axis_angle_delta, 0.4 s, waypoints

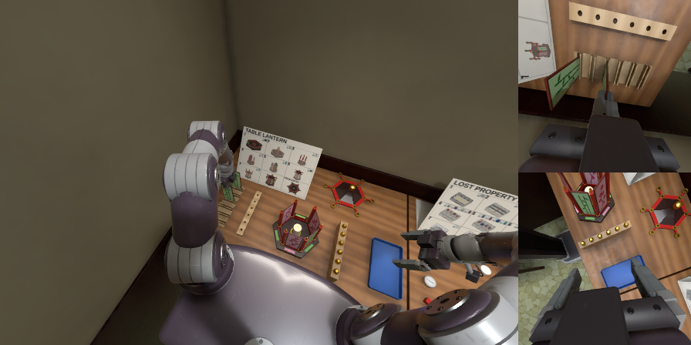R 358 -321 1132, 9 40 -91, 98 -21 0, 92. L 433 380 966, 0 9 -100, -100 0 0, 3. Base. Camera 10 29 1813, 53 23 -81, 39 -92 0

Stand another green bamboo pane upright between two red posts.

left position: 0.0 0.0 0.9; rotation: -0.43 0.90 0.03 0.1; gripper: 0.0
base: 0.0 0.0 0.0
